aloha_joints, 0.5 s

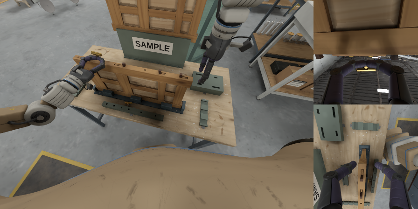R joints 136 27 -118 113 -69 33 14, 378 -218 311, 0 0 -100, -93 36 0, 45, tips 0 -31 146, 0 30 146. L joints 67 56 -106 111 41 -19 -28, 560 198 292, 88 -48 0, 48 88 1, 0, tips 0 8 130, 0 -7 130. Torso joints 518. Base. Camera 107 -8 610, 47 -7 -88, -13 -99 0
[1.167, 0.971, -1.854, 1.945, 0.712, -0.339, -0.491, 0.00, 0.000, 0.008, 0.130, 0.000, -0.007, 0.130, 2.366, 0.472, -2.058, 1.969, -1.205, 0.568, 0.240, 0.35, 0.000, -0.031, 0.146, 0.000, 0.030, 0.146, 0.518, 0.000, 0.000, 0.000]

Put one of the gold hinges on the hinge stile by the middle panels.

[1.159, 0.967, -1.854, 1.941, 0.720, -0.336, -0.497, 0.00, 0.000, -0.006, 0.121, 0.000, 0.017, 0.109, 2.365, 0.472, -2.058, 1.968, -1.206, 0.568, 0.239, 0.36, 0.000, -0.031, 0.146, 0.000, 0.031, 0.146, 0.518, 0.000, 0.000, 0.000]
